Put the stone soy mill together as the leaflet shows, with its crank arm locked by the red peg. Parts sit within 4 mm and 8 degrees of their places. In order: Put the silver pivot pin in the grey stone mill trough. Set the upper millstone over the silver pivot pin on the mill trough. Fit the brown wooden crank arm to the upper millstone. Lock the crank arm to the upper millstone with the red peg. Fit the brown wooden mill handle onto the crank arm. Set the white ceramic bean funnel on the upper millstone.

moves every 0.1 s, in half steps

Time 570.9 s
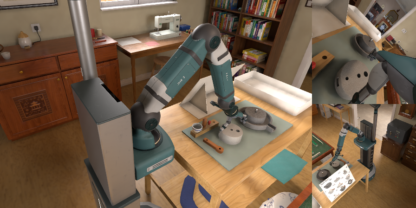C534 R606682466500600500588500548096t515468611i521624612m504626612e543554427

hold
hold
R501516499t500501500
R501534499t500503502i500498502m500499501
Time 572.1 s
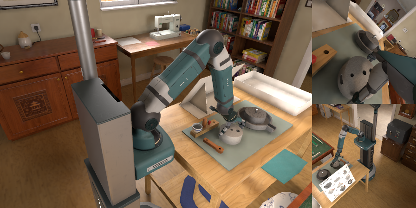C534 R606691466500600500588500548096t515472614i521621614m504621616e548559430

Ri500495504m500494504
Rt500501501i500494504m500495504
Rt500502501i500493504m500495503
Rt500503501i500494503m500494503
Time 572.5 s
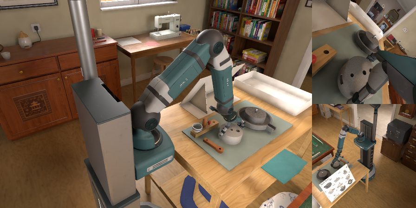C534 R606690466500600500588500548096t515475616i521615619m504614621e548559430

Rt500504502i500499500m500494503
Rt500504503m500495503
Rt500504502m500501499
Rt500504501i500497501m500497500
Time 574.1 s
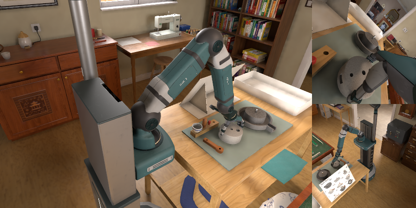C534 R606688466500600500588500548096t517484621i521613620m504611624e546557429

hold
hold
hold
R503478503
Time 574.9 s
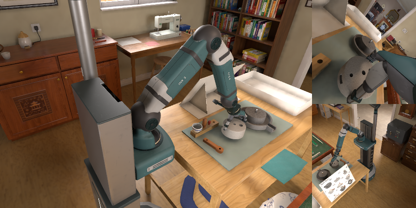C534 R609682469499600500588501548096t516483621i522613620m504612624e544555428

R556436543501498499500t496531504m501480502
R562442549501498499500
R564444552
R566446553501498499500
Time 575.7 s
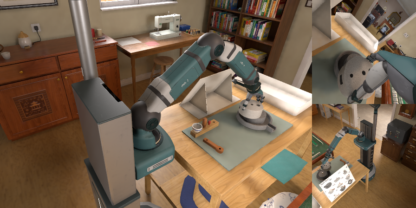C534 R637663491499600499586501551096t515483621i522612620m504612624e550564434

R567464555
R562476549t499530504i498473506
R552488542
R534500526
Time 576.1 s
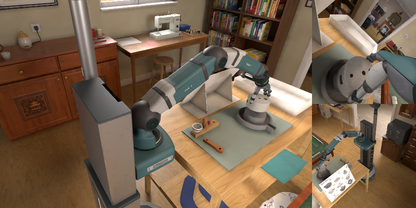C534 R650660501499600500585501552096t515483621i522612620m504612624e557578439

R518506513
R506500503
hold
hold
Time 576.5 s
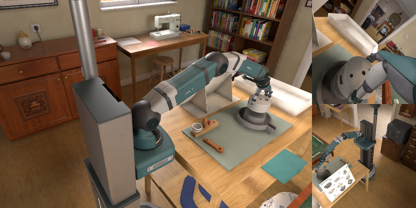C534 R653663503500600500585500552096t515483621i522612620m504612624e559583440

R497486500
hold
hold
hold
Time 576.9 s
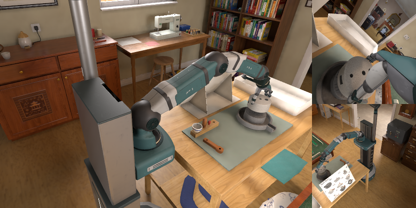C534 R653663503500600500585500552096t515483621i522612620m504612624e559582440

Rt499529504i498472506m501479502
hold
R499486499
R499484496
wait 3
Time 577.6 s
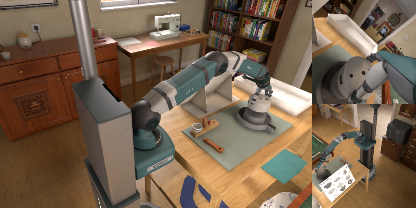C534 R653662503500600500585500552096t515483621i522612620m504611624e559582440

R497496500500498500500t498528504
R497502500499498501500
R497506500
R497504500
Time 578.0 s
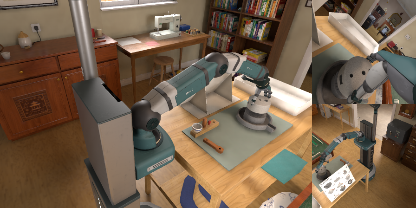C534 R653665503499600499585501553096t515483621i522612620m504611624e559584441

R497508500500498500500
R499512499
R499516499500500500500
R499516499
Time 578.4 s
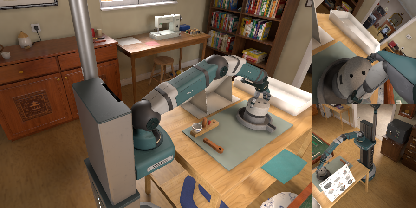C534 R653670503499600499585501553096t515483621i522612620m504611624e560586441

R497514497
R499508499t498527504i497472506m502479502
R499498499
hold
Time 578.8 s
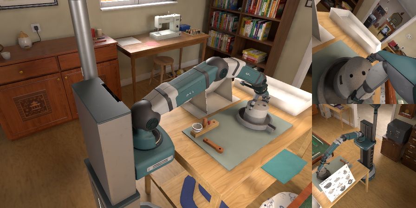C534 R653673503499600499585501553096t515483621i521612620m505611624e560588442

hold
R499496496506510503500
R499496496514522506500
R499496496523534509500
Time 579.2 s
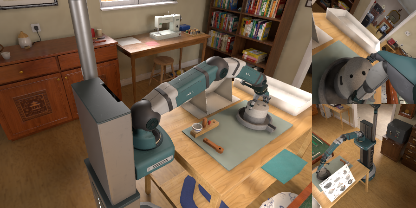C534 R653673503498600502587501549096t514483621i522612620m505611624e560588441

R501496496528540512500
R500496494531542509500t502526504
R499496493532542507500
R499498493530536505500t504526504m502478502
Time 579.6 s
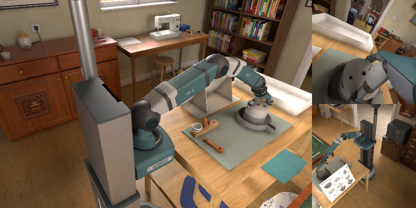C534 R653673503494596526598500520096t512483620i523611621m504611624e560584440

R500498494524526502500
R499498496514516500500t505526504
hold
hold
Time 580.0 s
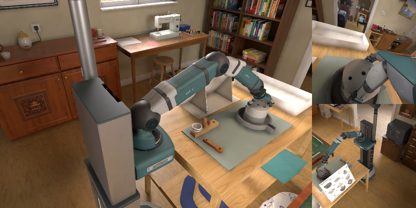C534 R653673503497593537600500508096t514483620i523611621m504611624e559582439

R500498497508508500500t504526504i495472505
R500500497516514502500
R500500497513512502500
hold
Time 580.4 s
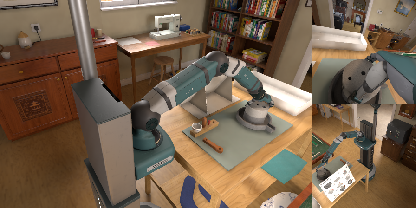C534 R653673503499590543600500502096t515483621i522611621m504611624e559581439

hold
R500506500t502518504i497479505m502483503
R499502501t500506502i498493502m501494501
R499490501t500499499i500501499m500501499
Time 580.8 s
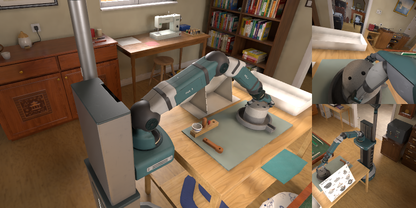C534 R653673504499590543600500501096t515482620i522612621m504612623e559581439

R499472499501502501500t500497498i500503498m500503498
R494448494501506504500t500496497i500505497m500505497
R486434486504510510500t500499499i499502499m501498500
R471440473507522524500t500502501i499490506m501497501
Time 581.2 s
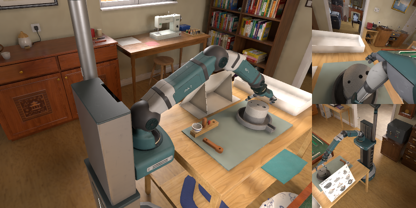C534 R651662502497589545600506496096t515479618i522615619m504614622e557575437

R454454458509536538500t500499499i499489506m500498500
R445472453509544544500i499487505
R441488451507546544500t500498499i500486502
R441502451504546544500i500490500
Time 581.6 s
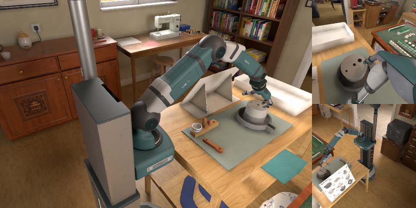C534 R639657492486583554588536467096t515478617i521596627m504613621e551564433

R441510451502548542500t500499500i500492499
R441516451501550541500i500491499
R441518451498550538500i500489500
R438522451495550538500i500488500
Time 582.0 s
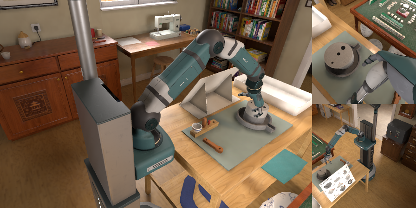C534 R626660483485578560557556441096t515477618i521583625m504613621e548559430

R438526451491552537500t500506502i500497500m500498501
R438528451490552535500t500522507i500490499m500491503
R438528451485552534500t500511506i500496500m500490504
R437530453484554532500t500508504m500490503
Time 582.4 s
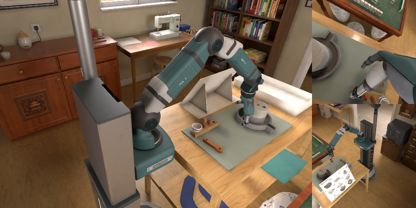C534 R615664474488579560521561424084t515491624i521575625m504606624e546557428

R438534454480554531500t500505501m500491501
R437536455478552529500t500511500m500488500
R437536455474552528500t500511500m500488500
R437538455473552527500t500510499m500488500
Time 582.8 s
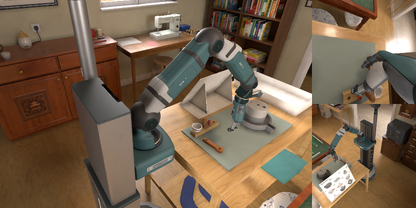C534 R601673462494587549473546416065t515502625i521576625m504590625e547557429

R437540455469550525500t500511500m500488500
R437542458466548522500t500512500m500488500
R437542458463548522500t500503500i500498500m500497500
R440544461463544519500t501516498i500488498m500496499
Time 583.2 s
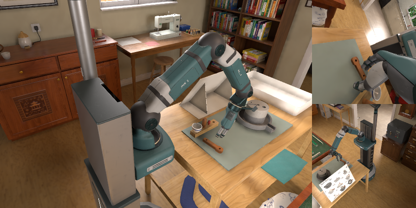C534 R588681452494596529438519424049t515513624i521574625m504580625e550562431

R445544464463538517500t500503500i501500500m500496500
R458538471470530512500t500503500i500503500
R473528481480518508500i500506501
R487516490490508504500
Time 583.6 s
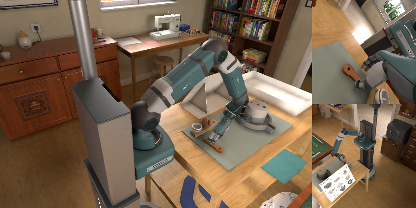C534 R580688447490599513425501434041t516518624i521574625m504575625e554568434

hold
R500500500
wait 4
R501502501
hold
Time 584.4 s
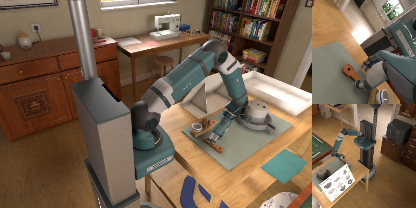C534 R580689446490599511424500435042t516518624i521575626m504575625e554569434

hold
hold
R500516500497504497500
R500534503496506496500t499505500i500494500m500495500
R500542503
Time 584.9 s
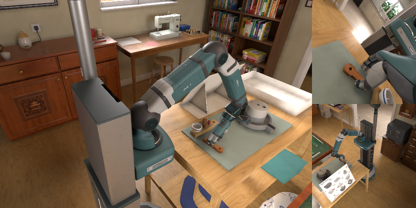C534 R580693446491599510422500437039t515519624i521574626m504574625e555572435

R501536501499502499500t500505500i500494500m500495500
R500522500t500504500i500496500m500495500
Rt500504500
Rt500501500i500498500m500499500
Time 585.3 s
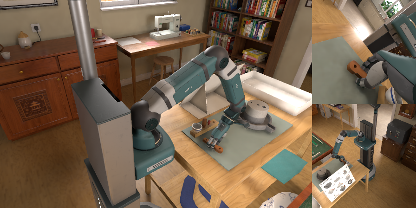C534 R580698447492599509422499437027t515525624i521567626m504567625e557575436

Rt501507498i500493498m500498499
Rt501514496i500489497m500495498
Rt502521494i499485496m500492498
Rt500495501i500503501m500500501
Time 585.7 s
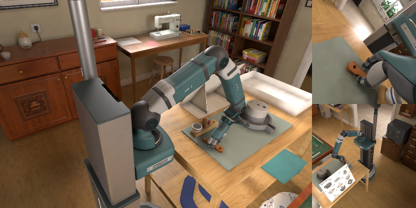C534 R580698447492599509422500437017t515531623i521562625m504564624e557575436

Rt500503500i500498499m501500500
Rt501513497i500492497m501497499
Rt502521493i499487495m500495497
Rm500494498
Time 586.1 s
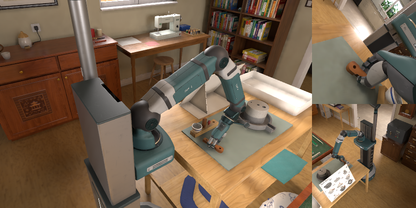C534 R580698447492599509422500437017t515531623i521562624m504564625e557575436

Rt502520494i499486496m500493498
Rt502519494
hold
R500498500i500485495
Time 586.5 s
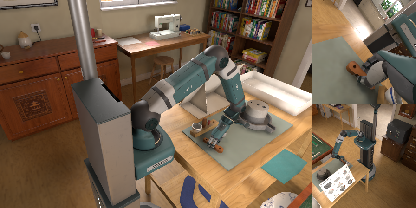C534 R580698447492599509422500437016t516531624i521562625m504564625e557575436

R500490500
R501480501503498500500
R506478509510488499500
R513480519518478499500
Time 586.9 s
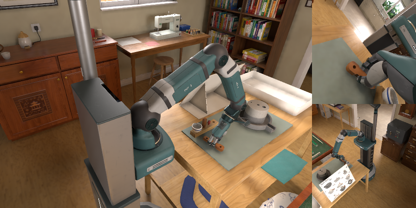C534 R580695448492599512424502435016t516531624i522562625m504564625e556572435

R519482531525468497500
R524482538531458495500
R526484541534454495500
R528486540533452493500
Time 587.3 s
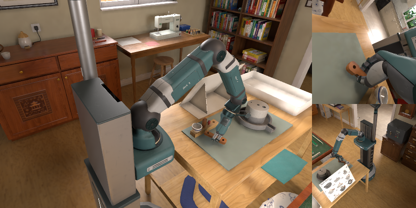C534 R585691456489595530445519419016t516531624i522562625m504564625e553568435

R529488541531452492500
R528488540530450493500
R526488541528450492500
R528490543527450490500
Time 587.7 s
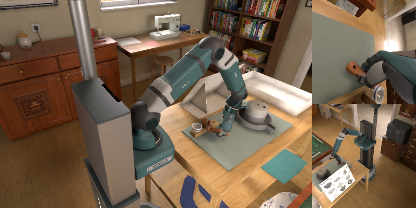C534 R590688465479587544478540411016t516531624i522562625m504564625e551566436

R529490544526450489500
R529490544523448489500
R528488543521448488500
R528488543520448486500
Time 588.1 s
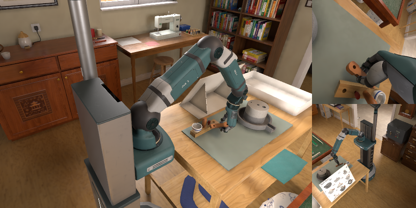C534 R596686475468581548515555418016t516531624i522562625m504564625e550566437

R529488544519448485500
R528490543516448485500
R528490546516446485500
R528490546514446483500
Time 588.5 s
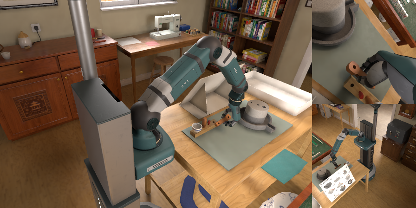C534 R601684484458580544550561438016t516531624i522562625m504564625e550567439

R526490544513448482500
R525490546510448482500
R525488546509446480500
R526488547507446479500
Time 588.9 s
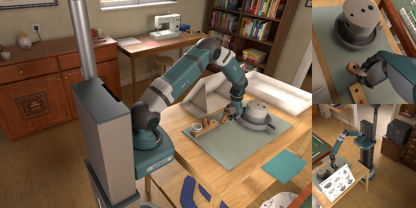C534 R606682492454582534574557464016t516531624i522562625m504564625e550569441

R525488546506448477500
R523490547506448477500
R523490547505448476500t503520493
R522490548503448475500
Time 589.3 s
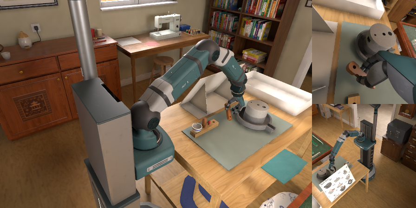C534 R612679503458589518590542503016t516531624i522562625m504564625e550572444

R522490546502450473500
R522488546500450472500
R522488546500450472500
R519492545499450470500
